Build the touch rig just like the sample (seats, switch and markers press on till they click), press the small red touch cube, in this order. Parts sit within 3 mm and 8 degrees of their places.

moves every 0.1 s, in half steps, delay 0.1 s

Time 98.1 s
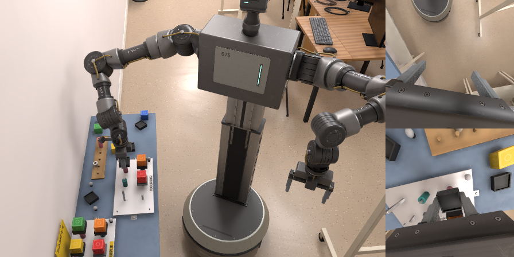C545 R425824519499600500489500599047e403720565 L600753427500600500593500463110e653662446

R501506502
R501502502501500502514
R501502502501500502513
hold
hold
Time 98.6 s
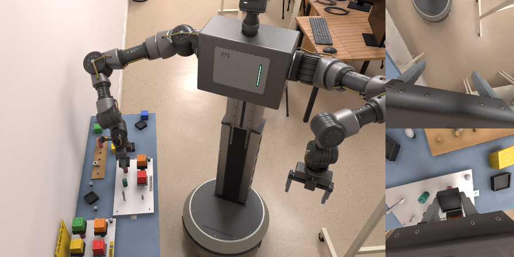C545 R425824519499600500489500599056e403720565 L599753427500600500593500463110e653662446

R500496500
R500480500
R496464502500502500500
R488456512500510500500
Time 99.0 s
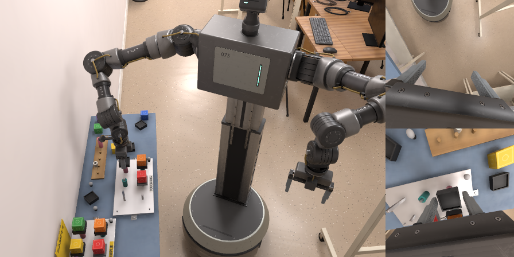C545 R425821519498600500489500599060e403719565 L599753427500600500593500463110e653662446

R480460523500520500500
R471472533500530500500
R464484541500536500476
R463492544500538500500
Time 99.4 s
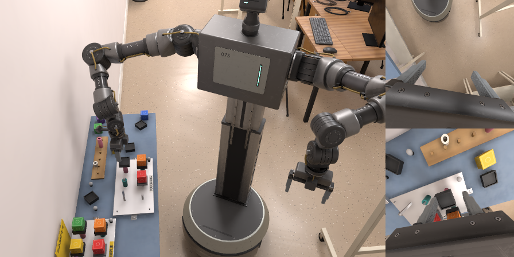C545 R421814523498600500503500600060e401714572 L600753427500600500593500463110e653662446

R462494542500538500500
R462496542499538498500
R462498542499536498500
R462500542500538500500
